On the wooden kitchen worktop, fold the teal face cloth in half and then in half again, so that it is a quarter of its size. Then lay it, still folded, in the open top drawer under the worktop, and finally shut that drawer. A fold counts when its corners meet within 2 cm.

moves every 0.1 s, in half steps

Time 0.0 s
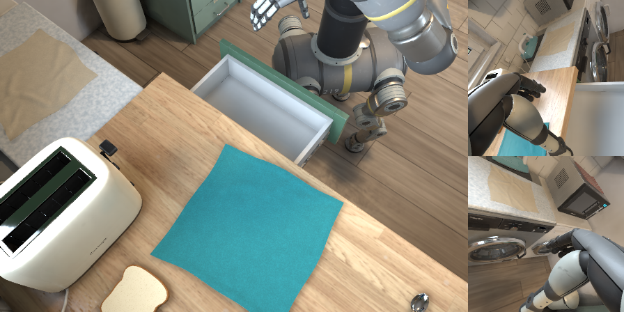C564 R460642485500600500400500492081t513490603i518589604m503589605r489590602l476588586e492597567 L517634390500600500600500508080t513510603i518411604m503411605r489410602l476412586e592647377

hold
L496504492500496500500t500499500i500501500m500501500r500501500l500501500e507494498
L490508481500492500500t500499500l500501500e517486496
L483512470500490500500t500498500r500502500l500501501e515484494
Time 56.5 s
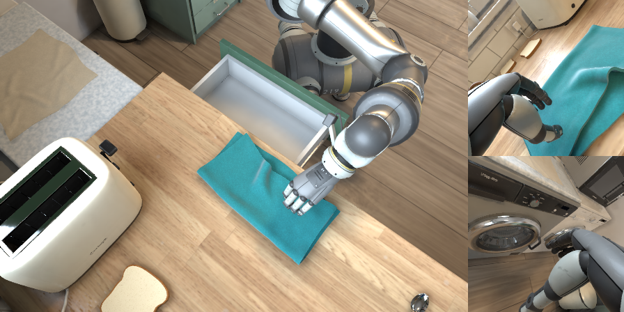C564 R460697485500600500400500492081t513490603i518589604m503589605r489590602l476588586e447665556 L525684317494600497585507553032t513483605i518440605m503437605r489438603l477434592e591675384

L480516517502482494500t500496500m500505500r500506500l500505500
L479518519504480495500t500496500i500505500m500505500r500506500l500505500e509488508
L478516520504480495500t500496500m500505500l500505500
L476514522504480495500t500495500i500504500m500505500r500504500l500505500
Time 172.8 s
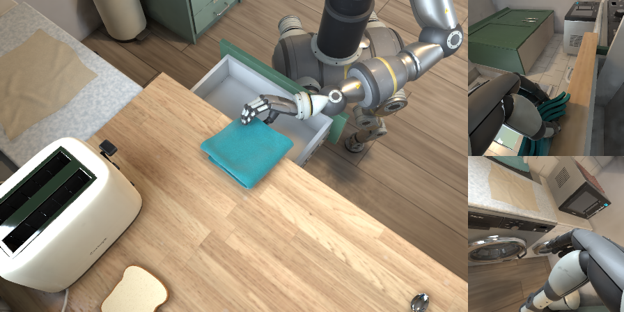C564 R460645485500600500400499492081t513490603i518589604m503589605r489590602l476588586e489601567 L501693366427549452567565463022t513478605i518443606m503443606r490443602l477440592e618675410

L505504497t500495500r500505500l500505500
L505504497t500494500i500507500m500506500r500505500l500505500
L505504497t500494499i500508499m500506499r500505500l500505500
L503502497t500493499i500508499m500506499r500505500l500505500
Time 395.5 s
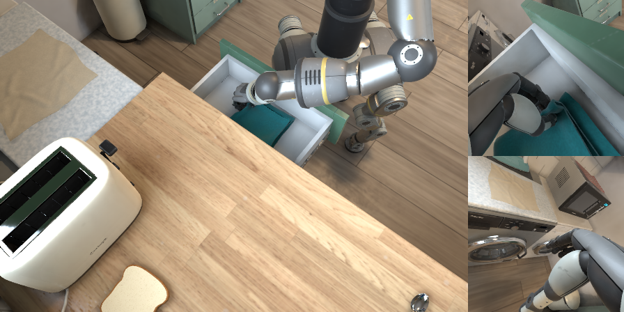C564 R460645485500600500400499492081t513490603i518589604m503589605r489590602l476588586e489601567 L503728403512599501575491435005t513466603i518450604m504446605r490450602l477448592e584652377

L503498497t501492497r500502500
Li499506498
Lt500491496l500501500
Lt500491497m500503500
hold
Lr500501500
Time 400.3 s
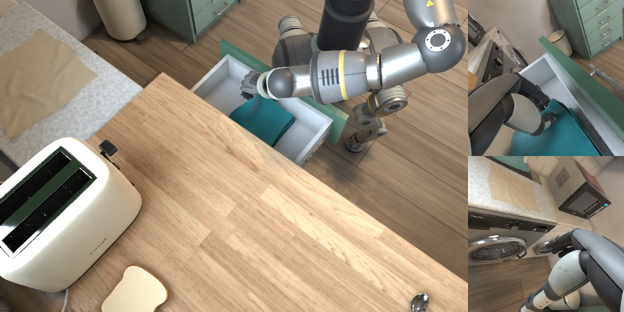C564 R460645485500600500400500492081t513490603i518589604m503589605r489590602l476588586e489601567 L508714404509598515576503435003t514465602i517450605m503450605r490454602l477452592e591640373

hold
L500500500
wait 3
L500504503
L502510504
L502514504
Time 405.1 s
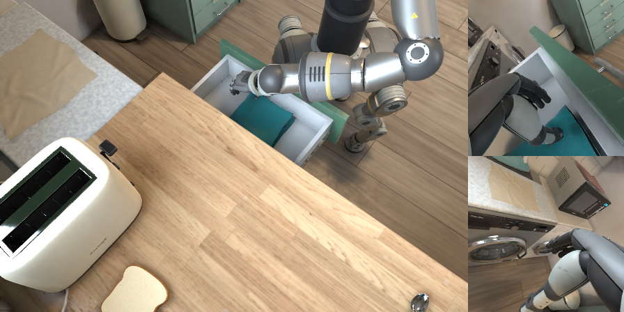C564 R460645485499600500400499492081t513490603i518589604m503589605r489590602l476588586e489601567 L502722411505599510576503435041t512487604i518433606m503433605r490433602l477432592e587650377

L499474492502498504500t500503500i500497500m500497500r500497500l500497500
L506478487503498505500i500499500m500499500r500499500l500498500
L512478479503500505500t500505500i500495500m500495500r500495500l500494500e513466487
L516478472503500505500t500501500i500499500m500499500r500499500l500499500
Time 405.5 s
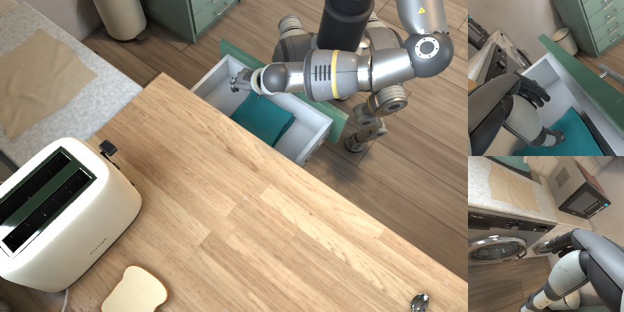C564 R460645485500600500400500492081t513490603i518589604m503589605r489590602l476588586e489601567 L503717408502599512576507436047t512490604i518431606m503431605r490430602l477428592e589645374

L520482464505500507500t500504500i500497500m500496500r500496500l500497500
L524486462505500507500t500502500i500499500m500499500r500499500l500499500
L525488464505498507500t500505500i500495500m500495500r500495500l500497499
L525492464503498505500t501505500i500495500m500496500r500496500l500497499
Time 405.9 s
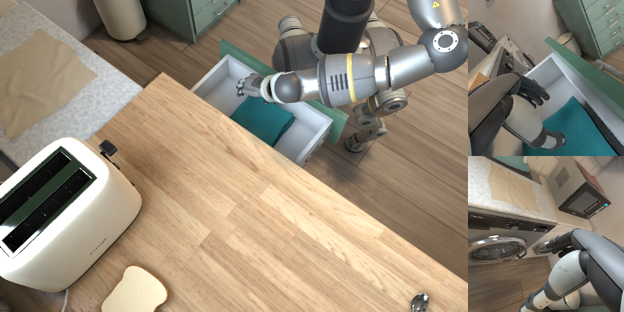C564 R460645485500600500400500492081t513490603i518589604m503589605r489590602l476588586e489601567 L508714400497599515576512437054t512494604i518428606m503427605r490427602l477425592e596642374

L527494465502500507500m500496500r500496500
L527496465502500507500
L525498467503500505500t500501500
L524498468502500504500
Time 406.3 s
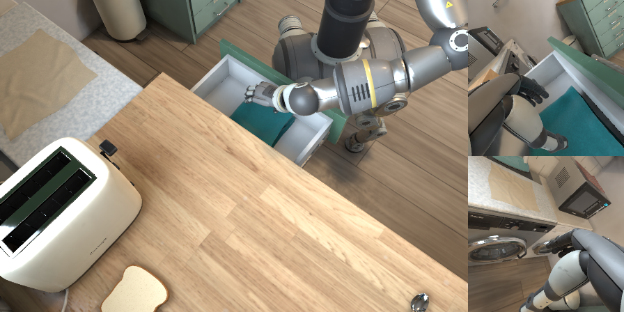C564 R460645485500600500400500492081t513490603i518589604m503589605r489590602l476588586e489601567 L513712393492598517576518437061t513498604i518424606m503424605r490423602l477422591e604645378

L524496468502500504500e522504511
L524494468502500504500e522502511
L524496468500500506500e522504511
L526498469500500506500
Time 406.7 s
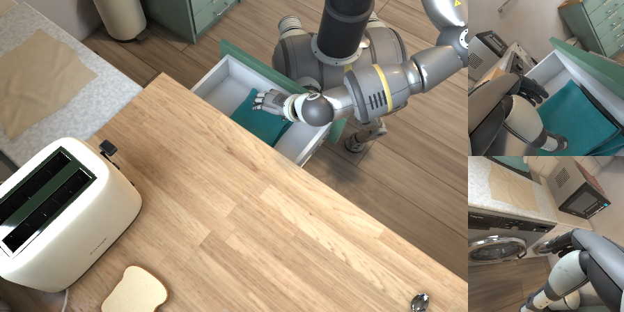C564 R460645485499600500400499492081t513490603i518589604m503589605r489590602l476588586e489601567 L518711386488598518575521437062t513498604i518424606m503424605r490423602l477422591e609646381

L522498471
L520498473500500503500
L522498474502500504500
L521498475500498506500
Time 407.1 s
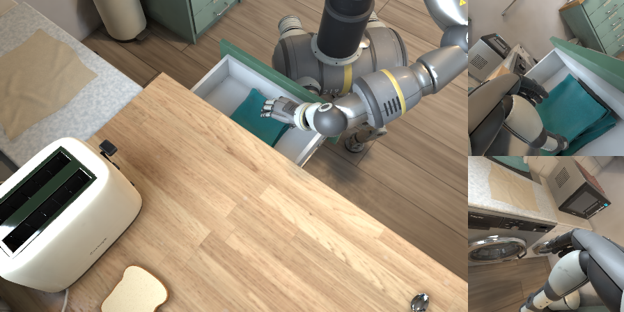C564 R460645485499600500400499492081t513490603i518589604m503589605r489590602l476588586e489601567 L523711380485597519574524437062t513498604i518424606m503424605r490423602l477422591e612648383

L512500486
L504500495500500500500
hold
hold
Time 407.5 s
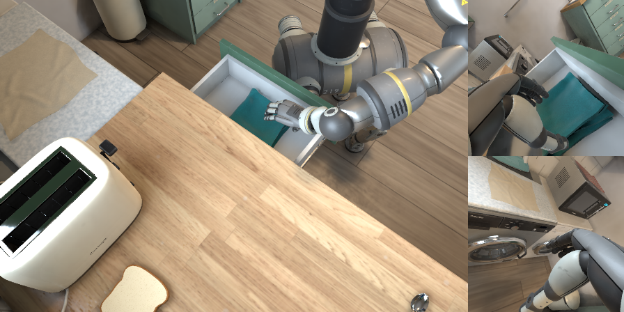C564 R460645485500600500400499492081t513490603i518589604m503589605r489590602l476588586e489601567 L524711378484597519574525438062t513498604i518424606m503424605r490423602l477422591e613648384

L502506510500500494500t500498500m500502500r500501500l500501500
L507510519501500490500t500497500m500501500r500503500l500502501
L506514524502500488500t500492500i500503500m500502500
L506514524503500490500t500497500i500502500m500503500l500503501
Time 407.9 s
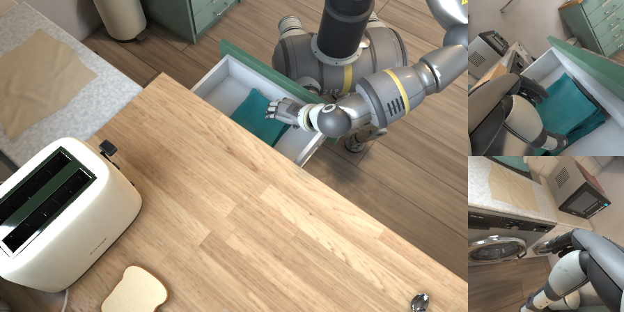C564 R460645485500600500400499492081t513490603i518589604m503589605r489590602l476588586e489601567 L525712381488597519576521438059t513496604i518424606m503425605r490425602l477423591e613647383

L503516521505500488500t500498500i500504500m500504500r500503500
L503518521505500488500t500498500i500501500m500501500r500504500l500503500
L503518521505502488500t500492500i500503500m500501500e488492490
L506518521505502491500t500498500i500501500m500503500l500501500e489492491
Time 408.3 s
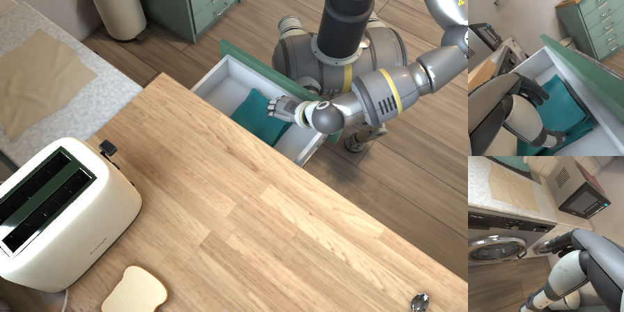C564 R460645485499600500400499492081t513490603i518589604m503589605r489590602l476588586e489602567 L527716386498597523577516438050t513491605i518427606m503428605r490429602l477428592e611646381

L507520519505500491500i500504500m500504500r500502500l500501500
L507522519505500491500t500498500i500501500m500501500r500502500l500503500
L506522518505502491500t500492500i500503500m500501500r500502500
L503522515505502491500t500499500i500501500m500503500r500502500
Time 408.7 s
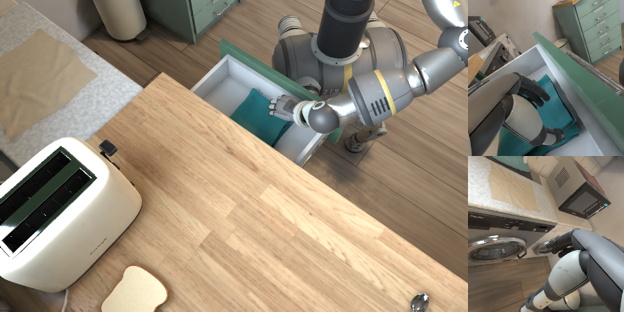C564 R460645485499600500400499492081t513490603i518589604m503589605r489590602l476588586e489602567 L528721390504596526577513438044t513487605i518430606m503430605r490431602l477430592e609646380

L504522514504500493500t499500500m500501500
L505522512502500494500t500503500i500503500m500502500
L502514507503500497500t500502500
Li500502500
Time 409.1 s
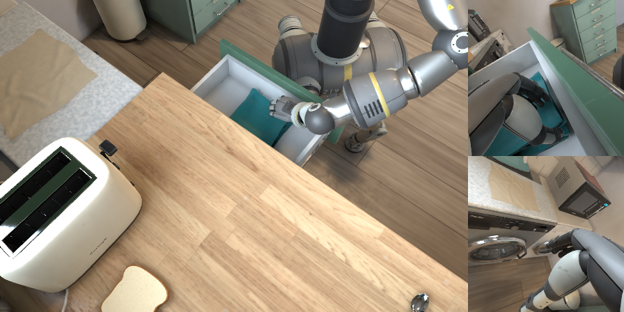C564 R460645485499600500400499492081t513490603i518589604m503589605r489590602l476588586e489602567 L529725393509595528578511438042t513487605i518433606m503433605r490432602l477431592e607648380

L500500500
hold
hold
L498504499
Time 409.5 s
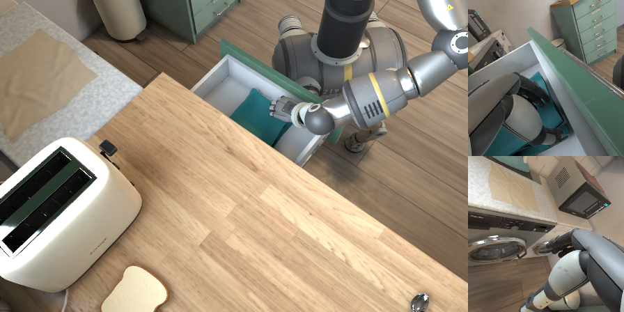C564 R460645485499600500400499492081t513490603i518589604m503589605r489590602l476588586e489602567 L529725393509595529578512438042t513488605i518433606m503433605r490432602l477431592e607648380

L498508499m500501500r500501500l500501500
L499510502
L499512502i500501500
L499512502t500497500i500502500r500503500l500503500
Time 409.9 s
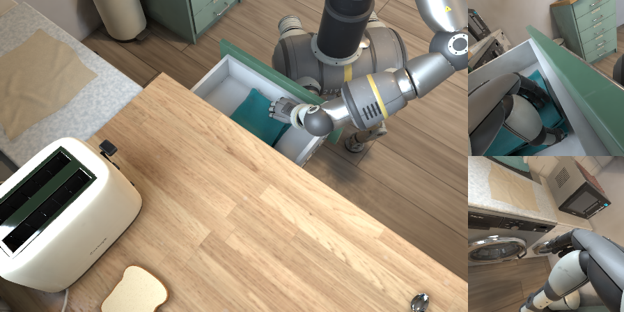C564 R460645485500600500400499492081t513490603i518589604m503589605r489590602l476588586e489602567 L529727393509595529578512438042t513488605i518433606m503434605r490433602l477431592e606649381

L499510502t500492499i500504499m500502499r500506500l500506500
L497506503t500497500i500503500m500503500r500502500l500503500
L495504503t500497500i500503500m500502500r500504500l499503500
L495502503t501492499i500506500m500503500r500505500l499504500
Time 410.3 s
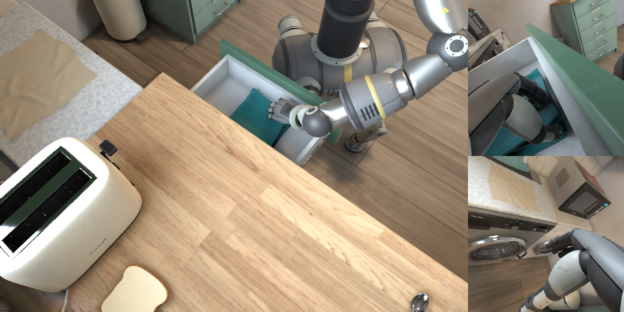C564 R460645485499600500400499492081t513490603i518589604m503589605r489590602l476588586e489602567 L528728393508595529578512438034t513484604i518437605m503436605r490437602l477436592e605651381

L495500503t501485497i500509498m500504499r500505500l500505500
L495500503t501486497i500508498m500505499r500505500l500505500
L495500503t500490498i500507499m500505500r500505500l500505500
L495500503t500494499m500504500r499505500l500504500
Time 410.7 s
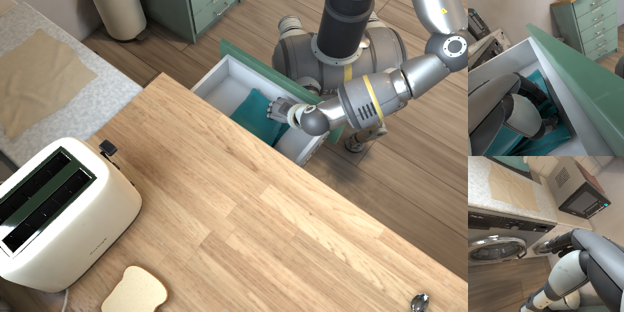C564 R460645485500600500400500492081t513490603i518589604m503589605r489590602l476588586e489602567 L527728394509595529578512438012t514469602i518446604m503442604r490443602l477442592e604651381

L495500506t500496499i500504500m500504500r499505500l500504500
L496500505t500496499i500504499m500504500r500505500l500504500
Lt500499500m500502500r500504500l500504500
Lt500502501i500501500r500503500
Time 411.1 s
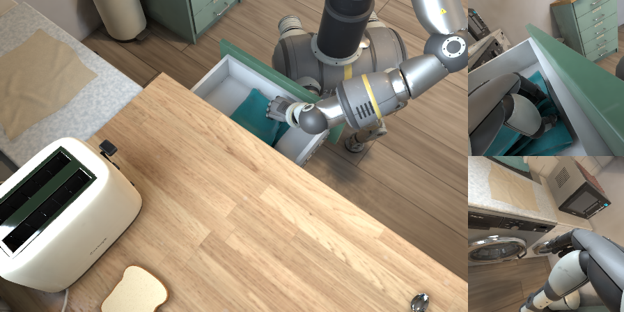C564 R460645485500600500400499492081t513490603i518589604m503589605r489590602l476588586e489602567 L526728395508595529578512438008t514468602i518449604m503446604r489448603l477448592e604651381

Lt499503502m500500501r500503500l500502500
Lt499504502i500500501
Lr500503499l500501500
Lm500501500r500503499l500502500
Li500501500r500504499l500502500
Ll500502500
hold
Lt500501500
L500500500r500501500
L499500502i500499500m500499500r500497500l500496500
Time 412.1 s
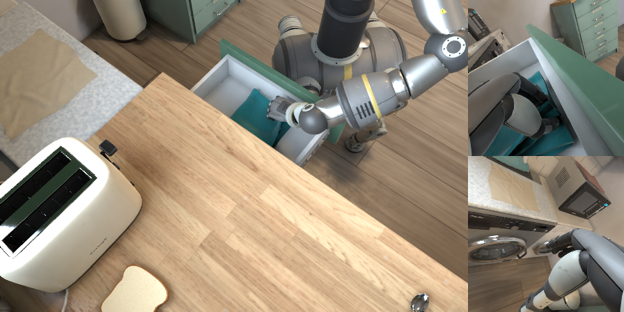C564 R460645485500600500400499492081t513490603i518589604m503589605r489590602l476588586e489602567 L526728395509595529578512438012t513473604i518449605m503448605r489452602l477451592e604651381

L496500502r500498500
L496502502t500494498i500502499m500501500r500501500l500501500
Lt501488497i500506499m500502500l500502500
Lt501486495i500507498m500503499
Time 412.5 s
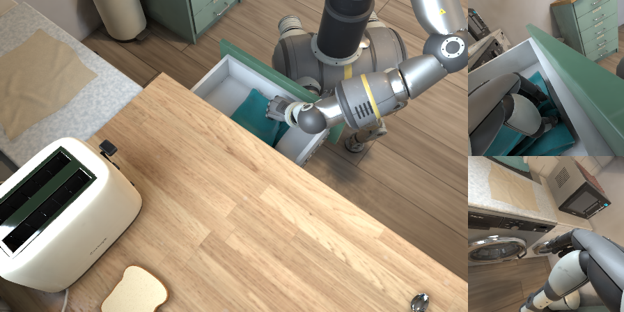C564 R460645485500600500400499492081t513490603i518589604m503589605r489590602l476588586e489602567 L525728395509595529578512438006t513468603i518451605m504449604r489452602l477451592e604651381

Lt501489496
L502502501i499506498r500501500l500501500
Lm500502500
hold
L502500501i500506498r500501500
Lt501490497m500503499l500501500
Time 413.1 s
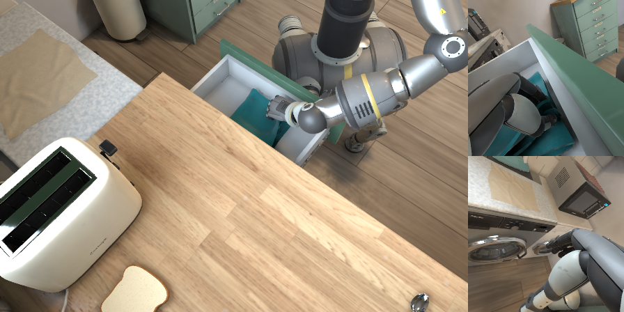C564 R460645485500600500400499492081t513490603i518589604m503589605r489590602l476588586e489602567 L526728396508595529578512438004t513467603i517451605m503449605r489453602l477451592e604651381

L500500500
Lr500501500
Lt501490496i500507498r500502500l500501500
L500498500
L498494499
L500488497
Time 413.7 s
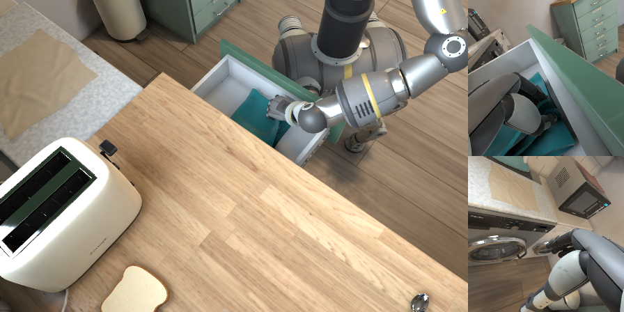C564 R460645485500600500400499492081t513490603i518589604m503589605r489590602l476588586e489602567 L526727396509595529578512438004t513467603i518451605m503450604r489454603l477453592e604650381

L498482496m500503499
L498478496e499480492
L497474495
L498474490
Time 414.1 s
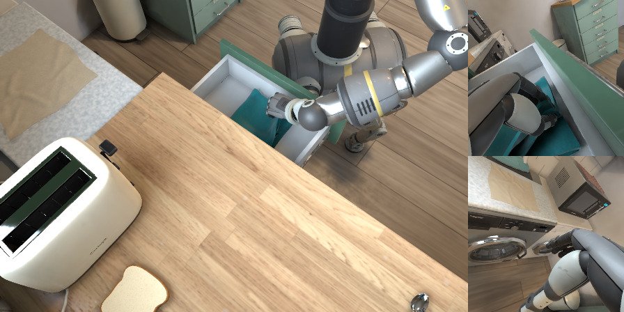C564 R460645485499600500400499492081t513490603i518589604m503589605r489590602l476588586e490601567 L525723394508595529578512438004t513467603i518451605m503450604r489454603l477453592e604647379

L501478490t501489496
L499480492
L502486491
L502490491
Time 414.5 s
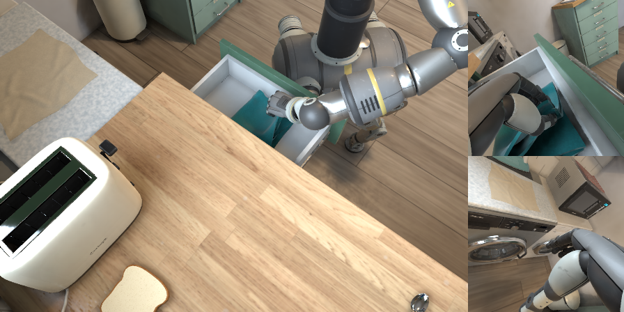C564 R460645485500600500400500492081t513490603i518589604m503589605r489590602l476588586e490601567 L525719393509595529578512438004t513467603i518451605m503450604r489454603l477453592e605645379

L501494493
hold
hold
hold
L503504500
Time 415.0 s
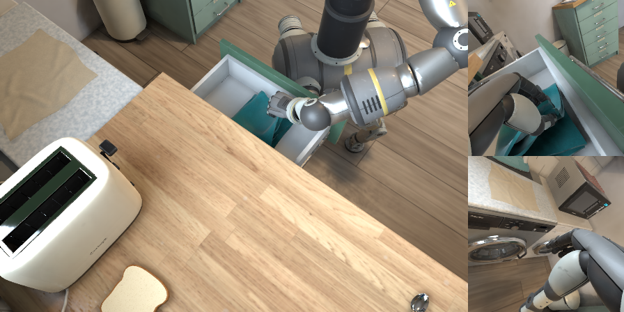C564 R460645485500600500400499492081t513490603i518589604m503589605r489590602l476588586e490601567 L525718392509595529578512438004t513467603i518451605m503450605r489454603l477453592e605644378

L504510498
L507516498
L510518498
L513522497
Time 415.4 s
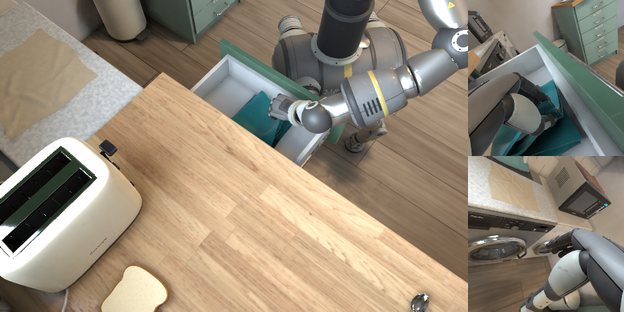C564 R460645485500600500400499492081t513490603i518589604m503589605r489590602l476588586e490601567 L527721391509595529578512438004t513467603i518451605m503450605r489454603l477453592e606646379

L513526497
L511524499
L508518499
L506514500
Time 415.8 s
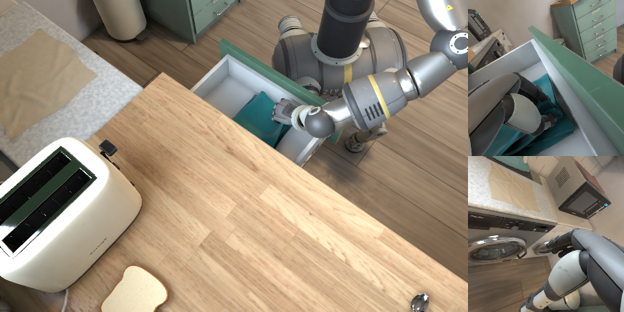C564 R460645485500600500400500492081t513490603i518589604m503589605r489590602l476588586e490601567 L529725391509595529578512438004t513467603i518451605m503450605r489454603l477453592e606649381

L502510501e497500497
L499506502
L496504505
L493500505
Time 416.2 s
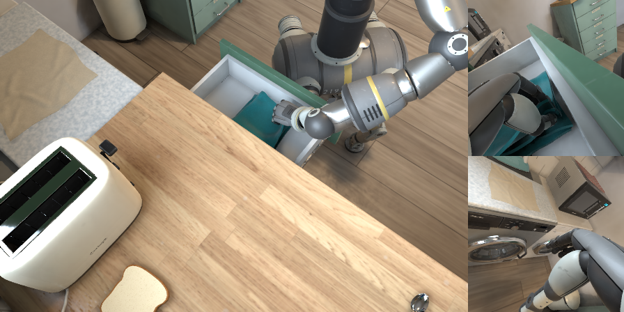C564 R460645485500600500400500492081t513490603i518589604m503589605r489590602l476588586e489602567 L529727391509595529578512438004t513467603i518451605m503450604r489455602l477453592e606649381

L495500506
L492502506
L492502506
L493500505
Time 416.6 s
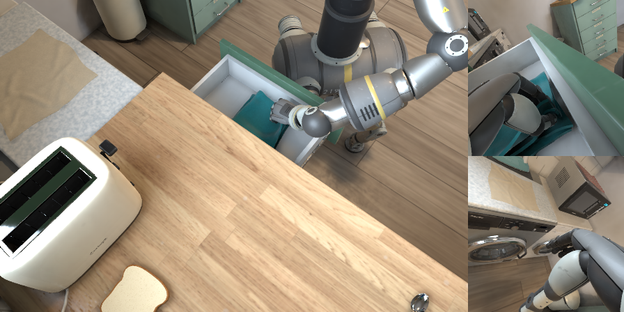C564 R460645485500600500400500492081t513490603i518589604m503589605r489590602l476588586e489602567 L528727393509595529578511438004t513467603i518451605m503450604r489455602l477453592e605649380

hold
L499500502
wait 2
L500500500
hold
L499496502
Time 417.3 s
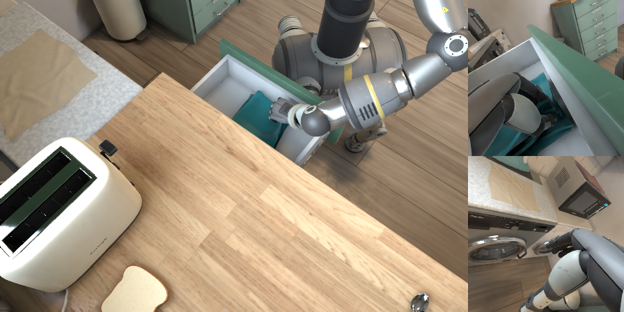C564 R460645485500600500400499492081t513490603i518589604m503589605r489590602l476588586e489602567 L527727393509595529578512438004t513467603i518451605m503450604r489455602l477453592e605649380

L499492502
L497490503
L497490503
L497490503
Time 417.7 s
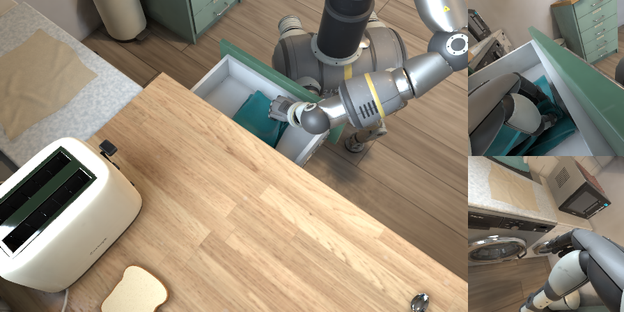C564 R460645485500600500400499492081t513490603i518589604m503589605r489590602l476588586e489602567 L527725394508595529578512438004t513467603i518451605m503450605r489455602l477453592e605648380

L500492506
L500494506
L500500506
L502504504
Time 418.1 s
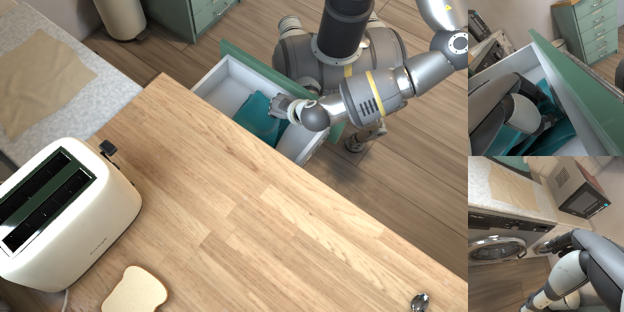C564 R460645485500600500400499492081t513490603i518589604m503589605r489590602l476588586e489602567 L527724395509595529578511438004t513467603i518451605m503450605r489455602l477453592e605648380

L503508503
L503510500
L501512498
L501512498
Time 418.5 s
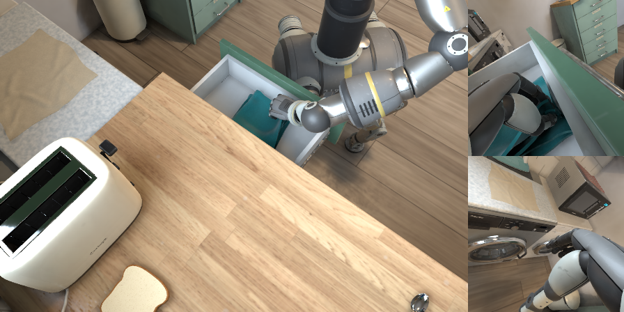C564 R460645485500600500400499492081t513490603i518589604m503589605r489590602l476588586e489602567 L527726395508595529578512438004t513467603i518451605m503450605r489455602l477453592e605649380

L501510498t501490496
Lt501494498i499505499m500502500r500498500l500499500
L503502500t500503501i500499500m500499501r500494500l499494500
L504502498t500508501i500496500m500497500r500492500l500494500
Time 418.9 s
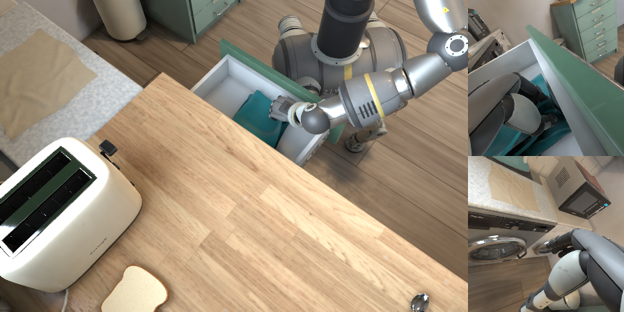C564 R460645485500600500400499492081t513490603i518589604m503589605r489590602l476588586e489602567 L528727395509595529578512438005t513468604i518450605m503449605r489453602l477451592e605650381

L505502497i500497500m500498500l500494500
L508500494t500509501i500495500m500495500r500492500l500494500
L508500494t500503500i500498500m500497500r500495500l500497500
L508500494t500504500i500496500m500494500r500492499l500495500
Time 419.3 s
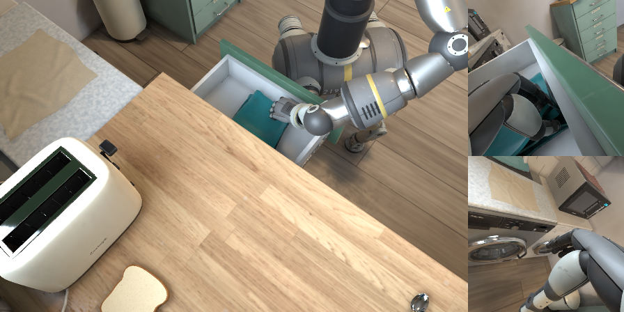C564 R460645485500600500400500492081t513490603i518589604m503589605r489590602l476588586e489602567 L529727394508595529578512438019t513477605i518445605m503444605r489444602l477444592e606650381

L508500494t500501500i500498500m500497500r500495500l500498500
L507500495t500504500i500495500m500494500r500495500l500495500
L507500495t500502500i500498500m501497500r500500501l500497500
L507498495t500505500i500495500m501495500r500498500l500495500
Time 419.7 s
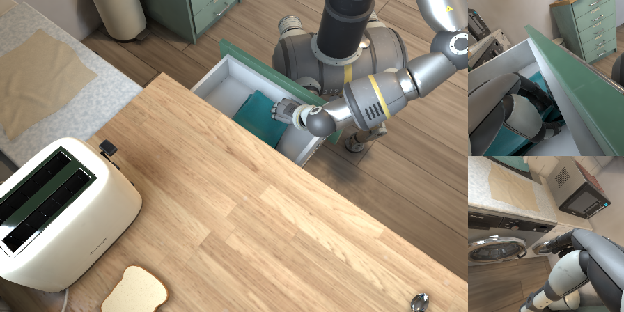C564 R460645485500600500400500492081t513490603i518589604m503589605r489590602l476588586e489602567 L530727392509595529578512438027t513479604i518441605m503439605r489439602l477439592e607649381

L507498495t500503500i500498500m501500500r500501500l500498500
L504498495t500505500i500495500m500498500r500497500l500495500
L503498497t500507500i500493500m499496500r500494500l500493500
L501496498t500509500i500491500m499492500r500491500l500491500
